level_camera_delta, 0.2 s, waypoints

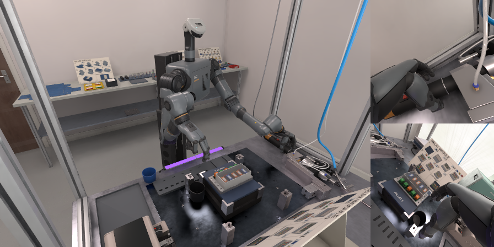R 35 473 637, 1 100 0, 67 -1 -74, 88, tips 17 -6 124, 28 99 125, 6 99 124, -13 40 67. L 581 663 911, 12 99 -11, -88 6 -46, 65, tips 17 -4 123, 27 -86 124, 6 -86 124, -16 -87 121. Base. Camera 692, -1 47 88, 100 3 0

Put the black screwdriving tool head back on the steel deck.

R493498500500500501499t500500499i500500499m500500500r500500500 L496468499500501500497t500498500i500500500m500500500r500500500
